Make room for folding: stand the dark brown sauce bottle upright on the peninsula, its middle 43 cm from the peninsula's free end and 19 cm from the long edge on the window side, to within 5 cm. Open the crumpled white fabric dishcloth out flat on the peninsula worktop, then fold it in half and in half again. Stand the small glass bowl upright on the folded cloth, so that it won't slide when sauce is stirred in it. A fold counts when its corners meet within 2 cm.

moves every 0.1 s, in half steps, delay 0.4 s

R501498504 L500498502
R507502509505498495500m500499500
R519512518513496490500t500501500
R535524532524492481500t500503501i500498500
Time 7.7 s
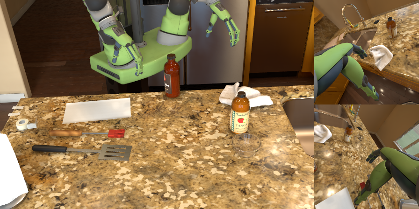C534 R462660552500600500571500429118t515472641i523610644m506610644e404576651 L557668620500600500429500570118t515527641i523390644m506390644e542575728

R548536542535490473500t500509503i500493501m500496500
R560544550542488466500t500507503
R566546553545488463500t500503501i500497500
R569548557547486461500t500497499i500501499
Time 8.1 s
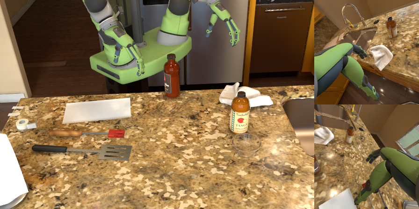C534 R464661554503600505572501431118t515473641i523610644m506610644e404577650 L557668620500600500429500570118t515527641i523390644m506390644e542575728

R571550557547486461500t500497499i500501499m500499500
R571552557547486461500
R569552557547486463500m500499500
R562546550542488466500m500499500
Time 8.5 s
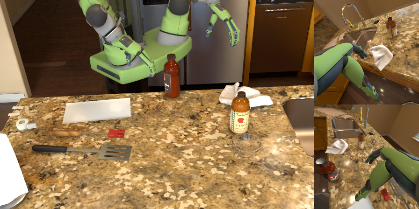C534 R475668564521593530577503436110t515480644i523604644m506606644e405578641 L557668620500600500429500571118t515527641i523390644m506390644e542575728

R550538541534492471500
R532524530522494481500 L499498504
R517512518
hold
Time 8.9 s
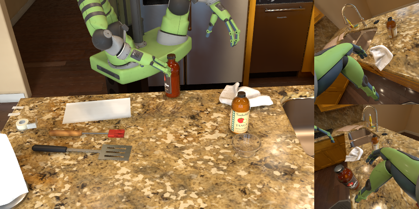C534 R488677575536574557583502444113t515477643i523605644m506605644e414579627 L557668620500600500429500571118t515527641i523390644m506390644e542575728

R501498504502500500500
hold
hold
hold
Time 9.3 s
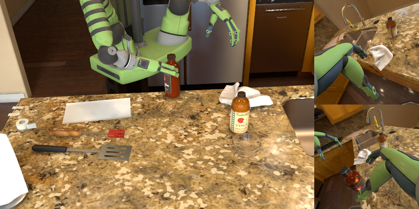C534 R494680580541562567585500447113t515477643i523605644m506605644e421583616 L557668620500600500429500571118t515527641i523390644m506390644e542575728

hold
R501498504
R501498506
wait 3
R504504512t500501500i500499500
